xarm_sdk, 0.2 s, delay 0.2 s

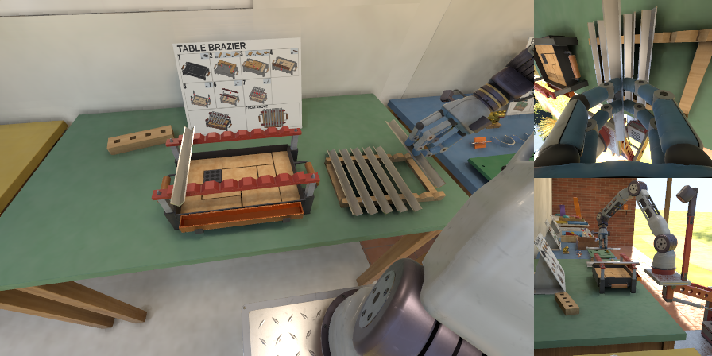R 680 -269 127, 3 57 -82, -4 -82 -57, 0, tips 18 -7 146, 18 6 146, -18 6 146, -18 -7 146. Base. Camera 308 180 503, 65 -9 -76, -14 -99 0
arm.set_servo_cartesian([679.6, -269.2, 127.3, -145.0, -0.1, -2.6])
arm.set_gripper_position(0)
arm.move_thumb(18.4, -6.9, 145.6)
arm.move_index(18.4, 5.6, 145.7)
arm.move_middle(-18.4, 5.7, 145.7)
arm.move_ring(-18.4, -6.8, 146.0)
base.move(0.0, 0.0, 0.0)

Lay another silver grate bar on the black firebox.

arm.set_servo_cartesian([682.2, -216.7, 156.1, -142.3, 0.1, -2.1])
arm.set_gripper_position(1)
arm.move_thumb(18.4, 4.1, 139.9)
arm.move_index(18.4, -11.8, 136.3)
arm.move_middle(-18.4, -11.8, 136.3)
arm.move_ring(-18.4, 11.9, 136.2)
base.move(0.0, 0.1, 0.0)
